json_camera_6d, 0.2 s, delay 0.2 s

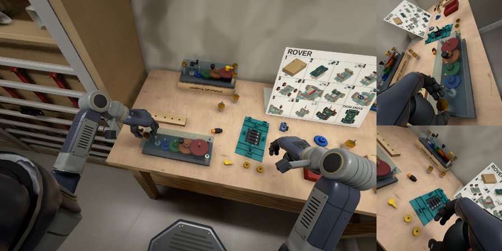R 291 111 581, 0 57 82, -5 -82 57, 36, tips 15 21 124, 24 72 126, 6 72 125, -10 40 66, -21 39 59. L -167 36 709, -1 57 82, -96 24 -17, 29, tips 15 -25 124, 24 -69 125, 7 -69 125, -10 -40 66, -21 -39 60. Base. Head 12 55. Camera 684, 0 -57 -82
{"right": {"position": [0.291, 0.111, 0.581], "rotation": [-0.999, 0.045, -0.027, -0.052, -0.818, 0.573], "gripper": 0.036, "thumb": [0.015, 0.021, 0.124], "index": [0.024, 0.072, 0.126], "middle": [0.006, 0.072, 0.125], "ring": [-0.010, 0.040, 0.066], "little": [-0.021, 0.039, 0.059]}, "left": {"position": [-0.167, 0.036, 0.709], "rotation": [0.292, 0.787, -0.544, -0.956, 0.235, -0.174], "gripper": 0.029, "thumb": [0.015, -0.025, 0.124], "index": [0.024, -0.069, 0.125], "middle": [0.007, -0.069, 0.125], "ring": [-0.010, -0.040, 0.066], "little": [-0.021, -0.039, 0.060]}, "base": [0.000, 0.000, 0.000], "head": [0.209, 0.961]}

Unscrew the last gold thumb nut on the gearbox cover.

{"right": {"position": [0.291, 0.111, 0.581], "rotation": [-0.999, 0.045, -0.027, -0.052, -0.817, 0.574], "gripper": 0.036, "thumb": [0.015, 0.021, 0.124], "index": [0.024, 0.072, 0.125], "middle": [0.006, 0.072, 0.125], "ring": [-0.010, 0.040, 0.066], "little": [-0.021, 0.039, 0.059]}, "left": {"position": [-0.168, 0.035, 0.709], "rotation": [-0.388, 0.756, -0.527, -0.922, -0.319, 0.220], "gripper": 0.029, "thumb": [0.015, -0.025, 0.124], "index": [0.024, -0.068, 0.125], "middle": [0.007, -0.069, 0.125], "ring": [-0.010, -0.040, 0.065], "little": [-0.021, -0.039, 0.059]}, "base": [0.000, 0.000, 0.000], "head": [0.208, 0.959]}
